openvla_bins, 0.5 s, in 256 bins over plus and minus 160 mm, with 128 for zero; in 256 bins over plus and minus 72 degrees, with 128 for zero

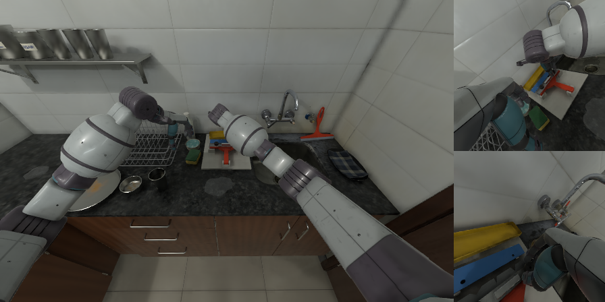R 53 -53 909, 0 74 67, 85 -35 39, 19, tips 22 40 153, 34 79 154, 9 80 154. L -208 -50 693, 0 74 67, -42 61 -68, 87, tips 22 -5 153, 30 -111 155, 6 -112 154. Base. Head 0 42. Camera 645, 0 -74 -67

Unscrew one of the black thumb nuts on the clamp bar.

128 128 128 128 91 95 8 128 133 126 128 125 127 127 125 127 128 128 128 128 128 128 186 128 128 128 128 128 128 128 128 128 128 128 128 128 128
